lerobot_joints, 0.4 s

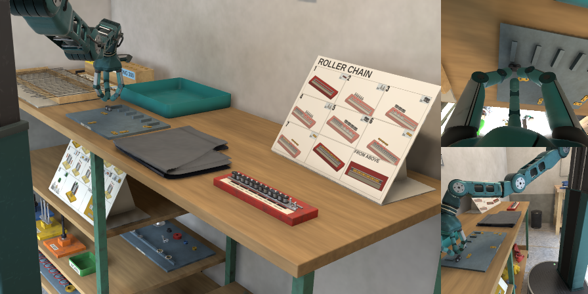R joints -24 56 41 17 -61 153, 648 279 57, 0 0 -100, -68 -73 0, 12, tips 0 -14 152, 12 7 152, -12 7 152. Torso joints 655. Base. Camera -835 -966 551, 83 45 -33, 49 -87 3
{"j1.pos": -23.6, "j2.pos": 56.3, "j3.pos": 41.1, "j4.pos": 17.1, "j5.pos": -61.0, "j6.pos": 153.4, "grip.pos": 8, "thumb_x.pos": 0.0, "thumb_y.pos": -14.1, "thumb_z.pos": 152.4, "index_x.pos": 11.9, "index_y.pos": 6.9, "index_z.pos": 152.1, "middle_x.pos": -12.4, "middle_y.pos": 7.2, "middle_z.pos": 152.0, "t1.pos": 654.5, "forward.pos": 0.0, "left.pos": 0.0, "turn_left.pos": 0.0}

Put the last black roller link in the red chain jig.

{"j1.pos": -23.4, "j2.pos": 56.9, "j3.pos": 37.1, "j4.pos": 18.2, "j5.pos": -58.0, "j6.pos": 151.5, "grip.pos": 8, "thumb_x.pos": 0.0, "thumb_y.pos": -14.4, "thumb_z.pos": 152.1, "index_x.pos": 12.0, "index_y.pos": 7.4, "index_z.pos": 152.2, "middle_x.pos": -12.5, "middle_y.pos": 7.7, "middle_z.pos": 152.2, "t1.pos": 654.5, "forward.pos": 0.0, "left.pos": 0.0, "turn_left.pos": 0.0}
